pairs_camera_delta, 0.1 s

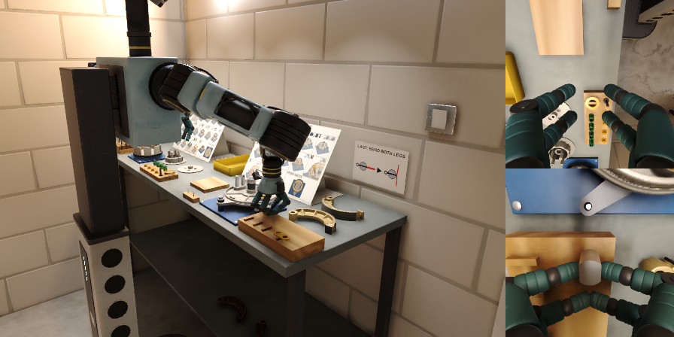R 58 149 1201, 0 96 28, 79 -17 58, 14, tips 19 -15 108, 19 15 108, -19 6 108, -19 -6 108. L -300 -127 1555, -1 96 29, -81 16 -57, 32, tips 19 24 131, 19 -24 131, -19 -24 131, -19 23 131. Base. Camera 527, 0 -96 -29

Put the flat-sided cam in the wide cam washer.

R: position x=+1 y=-18 z=-5 grip=-14 thumb thumb_x=+0 thumb_y=+4 thumb_z=-3 index index_x=+0 index_y=-7 index_z=-5 middle middle_x=+0 middle_y=-6 middle_z=-4 ring ring_x=+0 ring_y=+6 ring_z=-4 | L: position x=+0 y=+0 z=+0 thumb thumb_x=+0 thumb_y=+1 thumb_z=+0 index index_x=+0 index_y=+0 index_z=+0 middle middle_x=+0 middle_y=-1 middle_z=+0 ring ring_x=+0 ring_y=+1 ring_z=+0 | base forward=+0 left=+0 turn_left=+0.0
